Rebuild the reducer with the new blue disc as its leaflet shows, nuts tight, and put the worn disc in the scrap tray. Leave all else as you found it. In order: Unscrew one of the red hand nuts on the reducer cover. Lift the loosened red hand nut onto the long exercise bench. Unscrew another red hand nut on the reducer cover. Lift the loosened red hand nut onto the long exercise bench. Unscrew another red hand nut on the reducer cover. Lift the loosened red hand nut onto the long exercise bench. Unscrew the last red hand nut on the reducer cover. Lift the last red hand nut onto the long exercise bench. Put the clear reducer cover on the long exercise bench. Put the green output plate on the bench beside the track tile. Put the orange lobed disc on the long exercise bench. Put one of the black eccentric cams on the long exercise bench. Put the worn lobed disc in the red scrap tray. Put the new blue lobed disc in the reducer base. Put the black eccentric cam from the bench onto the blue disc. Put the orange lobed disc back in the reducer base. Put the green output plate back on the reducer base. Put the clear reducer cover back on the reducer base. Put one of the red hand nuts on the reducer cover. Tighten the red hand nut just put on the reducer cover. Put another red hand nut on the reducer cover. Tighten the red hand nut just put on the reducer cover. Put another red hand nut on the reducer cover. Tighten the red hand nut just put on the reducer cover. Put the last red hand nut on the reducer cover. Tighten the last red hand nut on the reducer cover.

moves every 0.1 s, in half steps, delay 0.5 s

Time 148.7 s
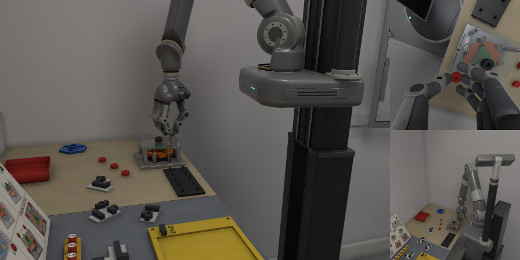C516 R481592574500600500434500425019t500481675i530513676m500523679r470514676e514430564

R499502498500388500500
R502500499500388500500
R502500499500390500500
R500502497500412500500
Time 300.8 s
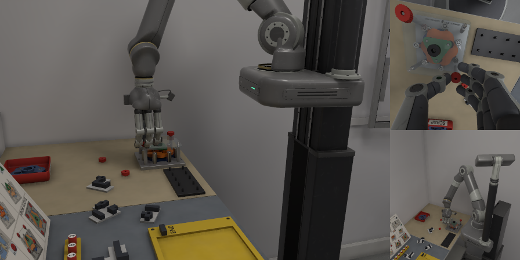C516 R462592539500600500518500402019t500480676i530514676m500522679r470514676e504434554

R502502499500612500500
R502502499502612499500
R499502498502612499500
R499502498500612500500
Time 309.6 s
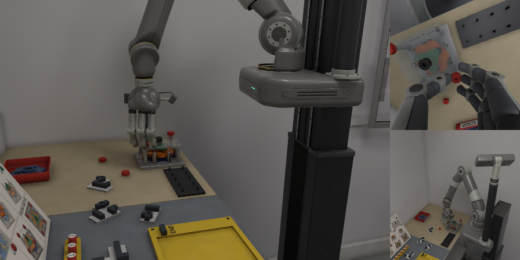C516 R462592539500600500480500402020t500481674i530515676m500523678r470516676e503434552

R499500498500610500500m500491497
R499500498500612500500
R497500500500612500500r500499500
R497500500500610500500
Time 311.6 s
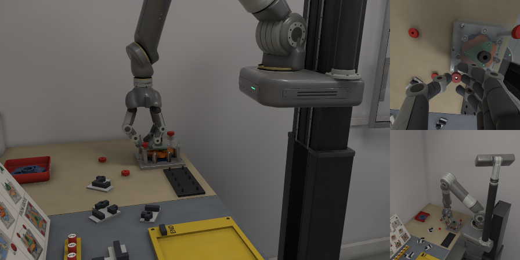C516 R461592538500600499597500524019t500481675i530513676m500523678r470514676e502440503

R502500499500530500500
R502500499500508500500
hold
hold
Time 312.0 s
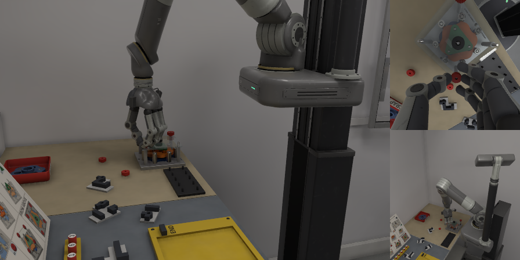C516 R462592539500600499584500445019t500481675i530513676m500523678r470514676e502447491

R500500497500496500500t500505498m500494498
R500500497500492500500t500501500m500499500
R500500497500484500500t500499500i500502500m500501500r500501500
R499500498500470500500t500497500i500503500m500503500r500503500
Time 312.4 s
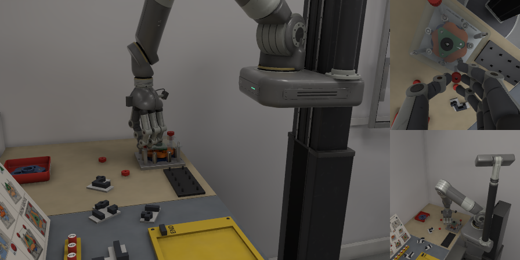C516 R462592539500600500571500430019t500481675i530513676m500523678r470514676e503449488

R499500498500434500500t500496500i500505500m500504500r500505500
R500500500500402500500t500493500i500508501m500506500r500508501
R502500499500388500500t500494500i500509502m500502500r500508502
R500500497500386500500m500499500r500507502
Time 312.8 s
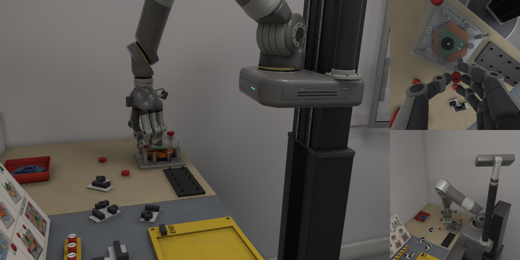C516 R462592539500600500575500433021t500480676i530513676m500524679r470514676e503448488

R500498497500388500500i500505501m500497499
R500498500500388500500
R500500500500386500500r500502500
R502500499500386500500
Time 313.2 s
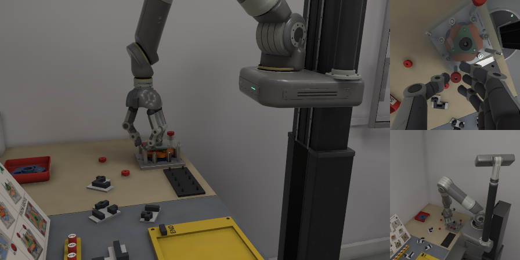C516 R462592538500600500600500493032t500474676i530521677m500529679r470521677e502443497

R502498499499388498500
R503498500499388498500
R503500500498388501500
R503500500500388500500
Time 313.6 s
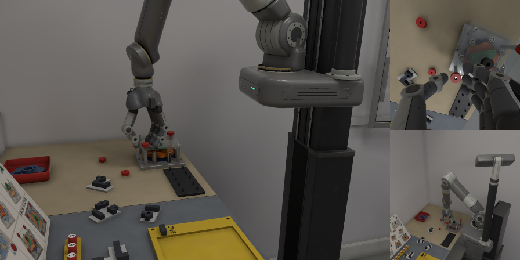C516 R462592538500600500577500564031t500472676i530525678m500526678r470525678e502438506

R501500502500388500500
R500500500500388500500
R501500502499388498500
R501500502499388498500
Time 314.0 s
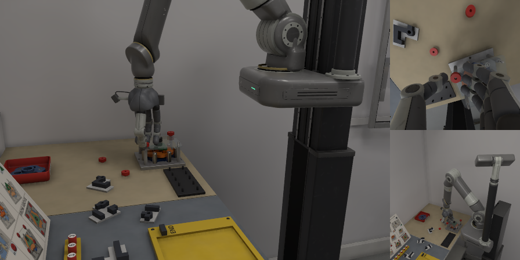C516 R462592538500600500500500600031t500472676i530526678m500526678r470526678e502435517

R501500502500388500500
R501500502500388500500
R500500503500388500500
R500500503500388500500
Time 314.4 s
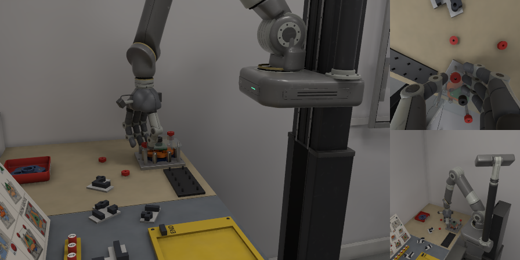C516 R462592538500600500424500565031t500472676i530526678m500526678r470526678e502433527

R500500503499390498500
R498500501499390498500
R498500501500388500500
R498500501500388500500
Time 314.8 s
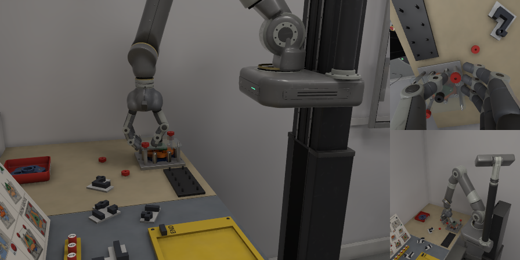C516 R463592538500600500404500472031t500472676i530526678m500526678r470526678e503433539

R498500501500388500500
R497500500500388500500
R497500500500388500500
R499500498500388500500
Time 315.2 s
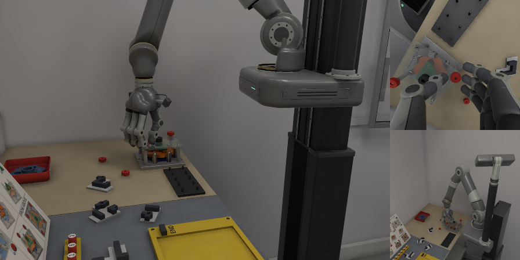C516 R462592539500600500449500414031t500472676i530526678m500526678r470526678e503433546

R499500498500388500500
R499500498500388500500
R500500497500390500500
R500500497500394500500
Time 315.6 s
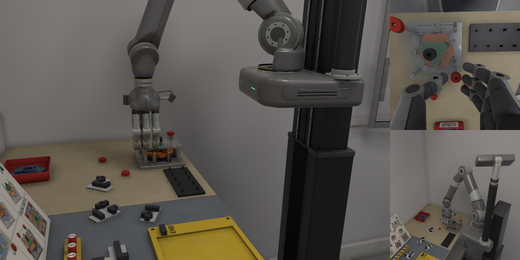C516 R462592539500600500533500405031t500472676i530526678m500526678r470526678e503435555

R500500500500416500500
R500500500499444498500
R500500500499472498500
R500500500500492500500
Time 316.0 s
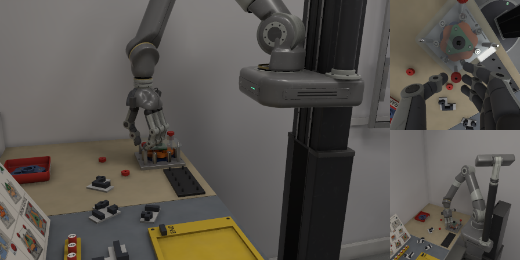C516 R462592538500600500596500474031t500472676i530526678m500526678r470526678e504438565

hold
hold
Rt500503500i500497500m500497500r500497500
R500500500500504500500t500512500i500488500m500489500r500489500
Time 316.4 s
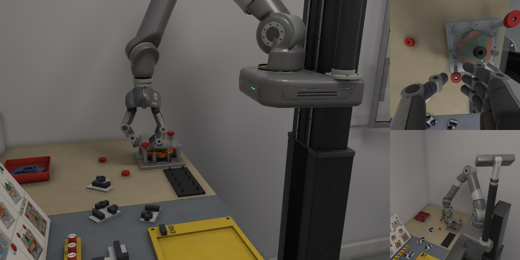C516 R462592538501600500598500520031t500472676i530526678m500526678r470526678e505440570

R500500500500508500500m500489500r500489500
R500500500500512500500t500500499i500501500m500501500r500501500
R500500500498528501500t500500498i500504499m500500498r500504499
R500500500500548500500t500504497i500503499m500497498r500503499
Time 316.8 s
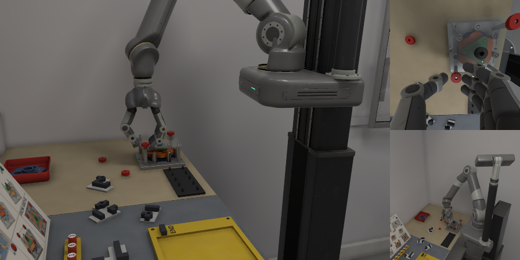C516 R462592538500600500598500520030t500472676i530525678m500526678r470526678e504440570

R500500500500574500500t500508497i500498499m500495498r500498499
R500500500500596500500t500507497i500497499
R501500502500606500500t500508497i500495499m500493498r500495499
R501500502500610500500m500492498
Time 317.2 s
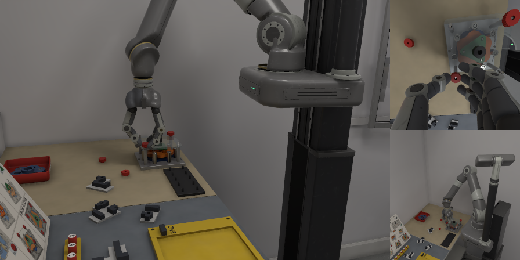C516 R462592538500600500600500508023t500478675i530520678m500524678r470521678e505439569

R503500500500612500500t500507498
R502500499500610500500
R502498499500610500500m500492498
R502500499500610500500t500508498i500499500r500499500
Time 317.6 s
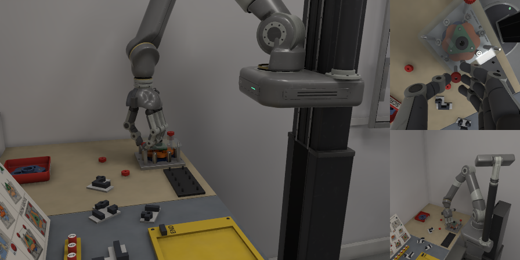C516 R462592539500600500588500452020t500480674i530518677m500523678r470519677e504438565

R502500499500610500500m500491498
R502500499500610500500
R500500497500610500500i500499500r500499500
R500500497499612498500t500509497m500490497
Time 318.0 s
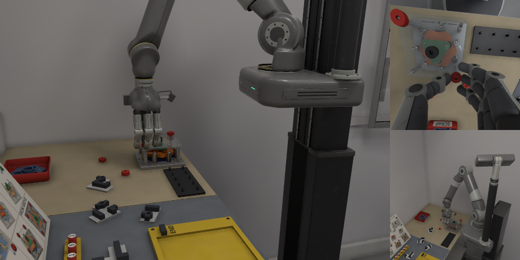C516 R462592539500600500511500401020t500480674i530515676m500523678r470516676e503434554

R499500498499612498500r500499500
R499500498500610500500i500499500
R499500498502610499500r500499500
R499500498500610500500
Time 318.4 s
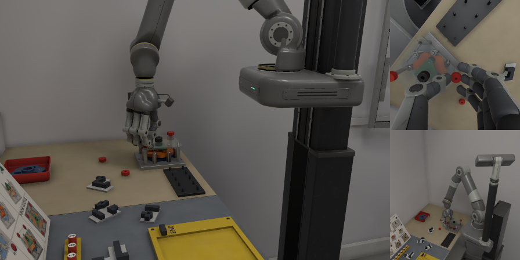C516 R463592539500600500433500426019t500480675i530514676m500523678r470515676e503433545

R499500498500610500500
R497500500500610500500
R497502500500610500500
R497500500500610500500
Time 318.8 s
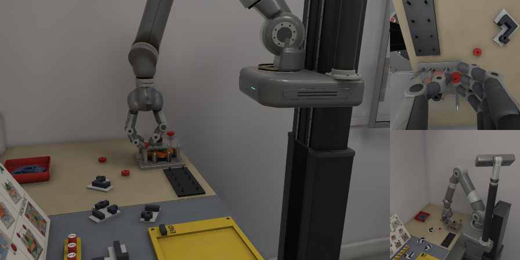C516 R463592538500600500400500502019t500480675i530513676m500523678r470514676e502433537

R497500500502610499500
R497502500502610499500
R498500501500610500500e499508459
R498500501500610500500
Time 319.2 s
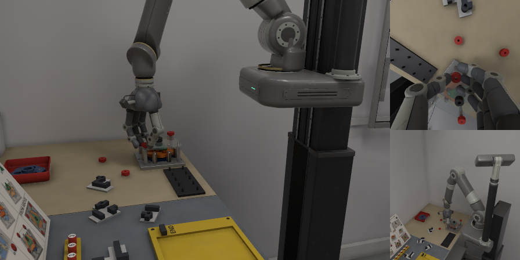C516 R463592538500600499428500570019t500480675i530513676m500523678r470514676e502433530

R498502501502610499500
R498500501502610499500m500489497
R500500503501610502500
R500502503500610500500e501520452
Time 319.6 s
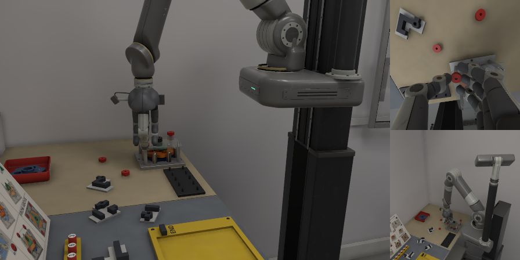C516 R462592538500600499516501599019t500481675i530513676m500523678r470514676e502435518

R501502502500610500500i500499500
R501500502502610499500
R501500502502610499500
R501502502500606500500
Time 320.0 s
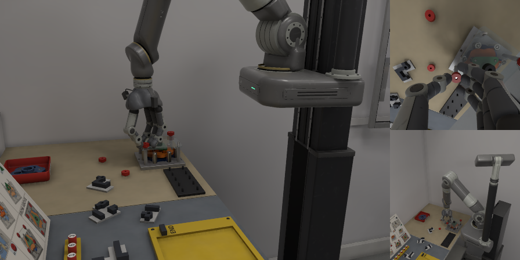C516 R462592538500600500585500553019t500481675i530513676m500523679r470514676e502438506

R503502500500584500500
R503500500500558500500
R500500500500530500500
hold
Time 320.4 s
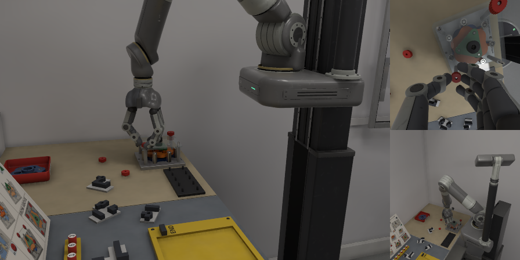C516 R462592538500600500598500481019t500481675i530513676m500523679r470514676e502443497

R500500500500500500500
hold
Rt500507498m500490497r500499500
R502500499500498500500t500503499m500496499r500499500
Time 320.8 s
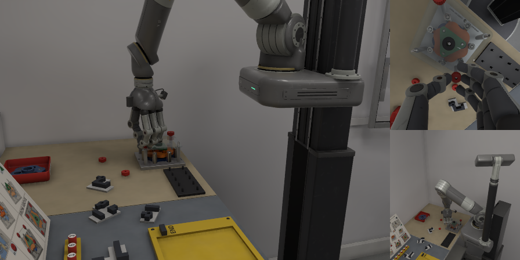C516 R462592539500600500572500430019t500481675i530512676m500523679r470514676e502449487

R502500499500496500500t500499500i500501500m500501500r500501500
R499500498500486500500t500498500i500502500m500502500r500503500
R499500498500472500500t500497500i500504500m500504500r500505500e497488518
R500500500500440500500t500496500i500505500m500504500r500505500
R500500500500406500500t500493500i500510501m500504500r500508501
R500500497500390500500i500509501m500500499r500507501
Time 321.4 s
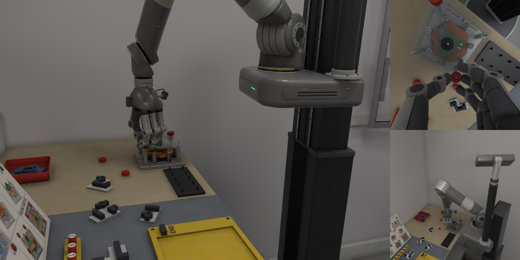C516 R462592539500600500572500431020t500480675i530512676m500523679r470513676e503449487

R500500497500386500500i500507501r500506501
R500500497500384500500i500504501r500504501
R500498500500386500500m500499500
R500498500500386500500
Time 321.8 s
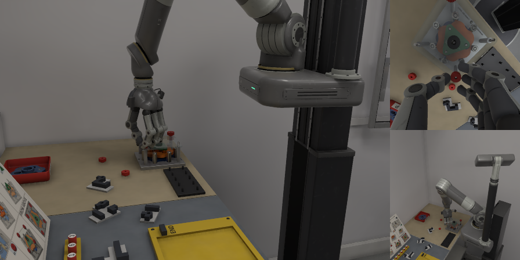C516 R462592538500600500592500460027t500477675i530516676m500527679r470518676e502445494

R502500499500386500500
R503500497500386500500
R503500500499388498500
R503500500499388498500
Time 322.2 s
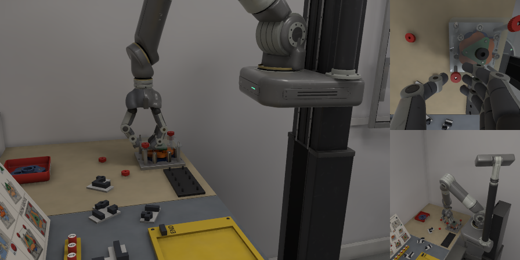C516 R462592538500600500589500545032t500472675i530525678m500527678r470525677e502439506

R501498502498386501500
R503498500500386500500
R501500502500386500500
R501500502500388500500
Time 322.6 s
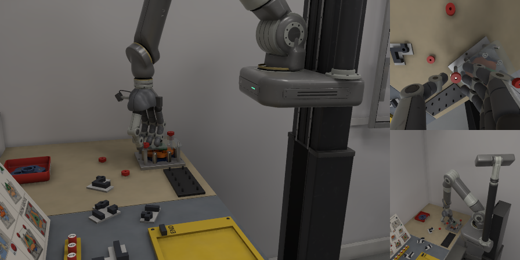C516 R462592538500600500533500595032t500472675i530525678m500527678r470526678e502436514

R501500502499388498500
R501500502499386498500
R500500503500386500500
R500500503500388500500
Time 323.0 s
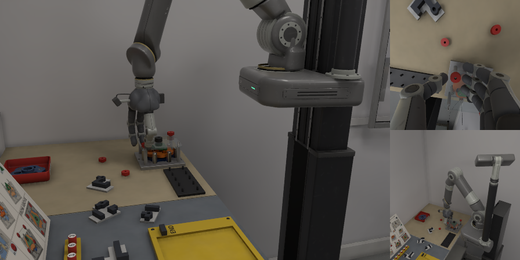C516 R463592538500600500439500579032t500472675i530525678m500526678r470526678e502433527

R500500503500388500500
R498500501500386500500
R498500501500388500500
R498500501500388500500
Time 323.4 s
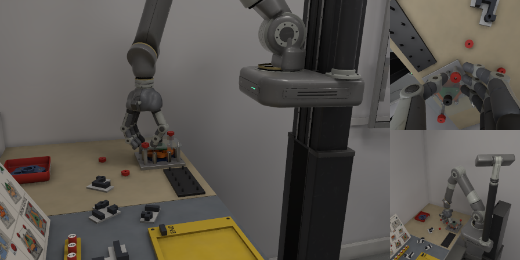C516 R463592538500600500401500514032t500472675i530525678m500526678r470526678e502433535

R498500501499386498500
R498500501500386500500
R498500501500388500500
R499500498500388500500
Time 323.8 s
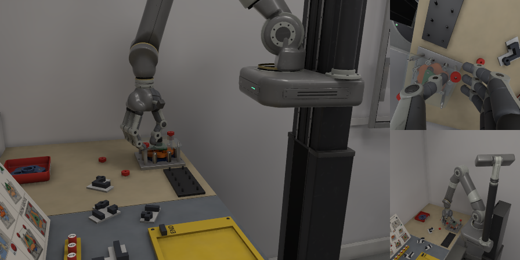C516 R462592539500600500426500433032t500472675i530525678m500526678r470526678e503433543

R499500498500386500500
R499500498500388500500
R499500498500392500500
R499500498500414500500
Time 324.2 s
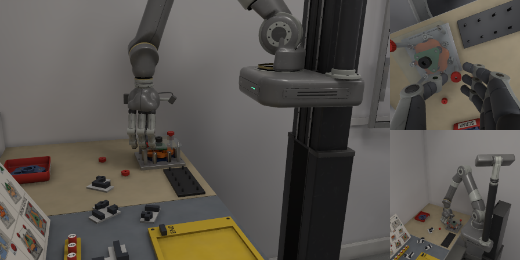C516 R462592539500600500505500400032t500472675i530525678m500526678r470526678e503434553

R500500500500442500500
R502500499500468500500
hold
hold
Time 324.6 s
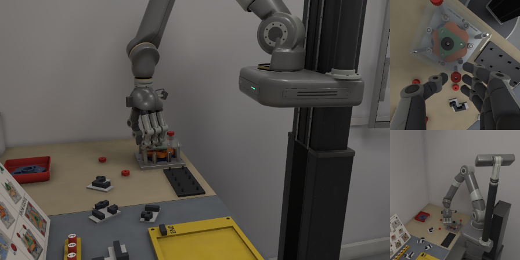C516 R462592539500600500579500439032t500472675i530525678m500526678r470526678e504437562

hold
R500500500500502500500t500506500i500494500m500493500r500494500
R500500500500504500500t500511500i500489500m500488500r500489500
R500500500500508500500t500511500i500489500m500488500r500489500
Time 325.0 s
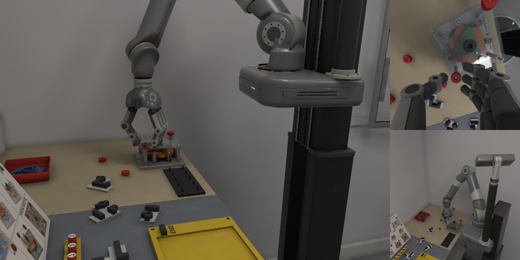C516 R462592538500600500599500484032t500472675i530525678m500526678r470526678e504438567

R498500501500512500500t500499500i500501500m500499499r500502500
R498502501500528500500t500502498i500502499m500496497r500503499
R498502501500550500500t500508495i500500498m500493496r500500498
R500500500500578500500t500512495i500496498m500491497r500496498
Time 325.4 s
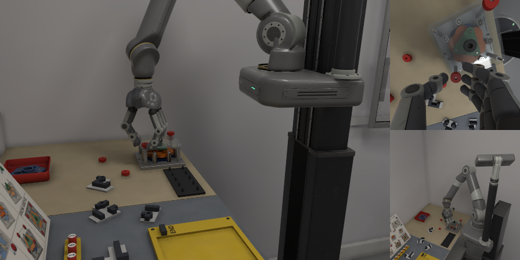C516 R462592538500600500598500483024t500476675i530521678m500523679r470521678e504438566

R500500500500602500500
R500500500500610500500t500511496i500496499m500489497r500496499
R500498500500612500500m500488497
R502498499500612500500r500497500
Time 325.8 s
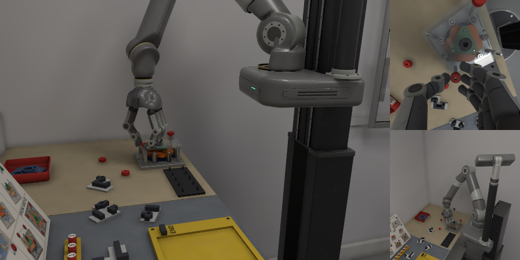C516 R462592539500600500592500461022t500478675i530518677m500523678r470519677e504438565

R502500499500612500500i500498500
R502500499500612500500t500511496m500487496
R500498497500612500500r500499500
R499500498502610499500i500499500
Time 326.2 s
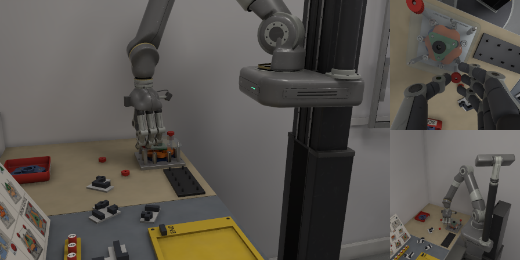C516 R462592539500600500545500411021t500480674i530514676m500524678r470515676e503436559

R499500498502610499500r500499500
R499498498500612500500m500486496
R499500498501612502500
R499500498500612500500
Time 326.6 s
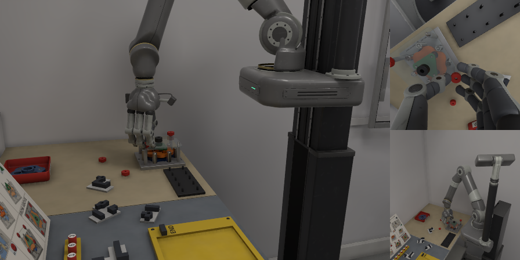C516 R463592539500600499451499413020t500480674i530512676m500523679r470513676e503433548

R499500498500612500500
R497500500500612500500
R497500500502612499500
R498500501502610499500
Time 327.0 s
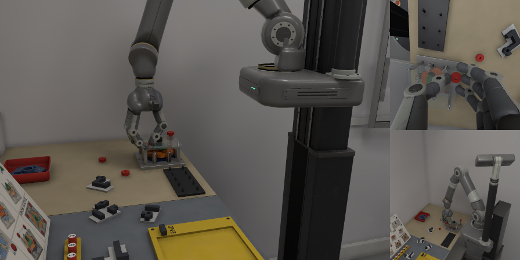C516 R463592538500600500402500480020t500480674i530512676m500523679r470512676e502433539

R500500500500610500500
R500500500500612500500
R498500501500612500500
R498500501500612500500e500508457
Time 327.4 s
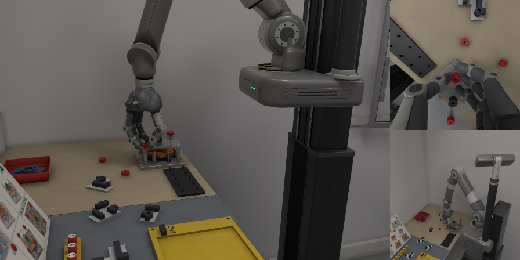C516 R463592538500600500415500552020t500479675i530512676m500523679r470512676e502433533

R498500501500610500500
R500500500502610499500
R500500500502612499500t500511497i500499500m500486496r500499500
R498500501500612500500
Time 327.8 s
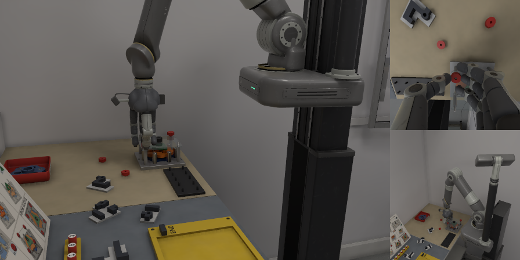C516 R462592538500600499495501600020t500480675i530512676m500523679r470512676e502434520

R500500503500612500500
R501502502502612499500i500498500m500484495r500499500e501524449
R501502502502612499500t500511496
R501504502500612500500
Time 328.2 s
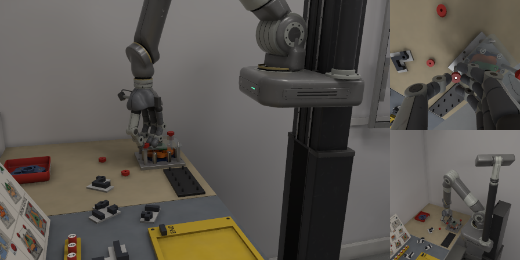C516 R462592538500600500564500577018t500481674i530512676m500523679r470512676e502436512

R503504500500608500500
R500504494500584500500
R500504497502556499500m500482494r500499500
R503504500499528498500
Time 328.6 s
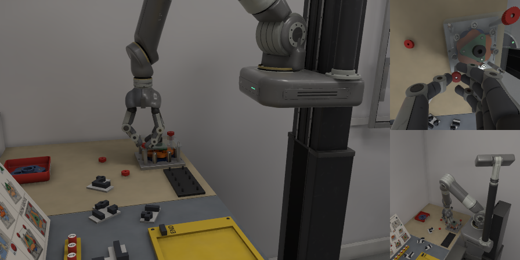C516 R461592538500600500600500491019t500482675i530510676m500524679r470511676e502442498

hold
hold
hold
R502504499t500505499m500490498
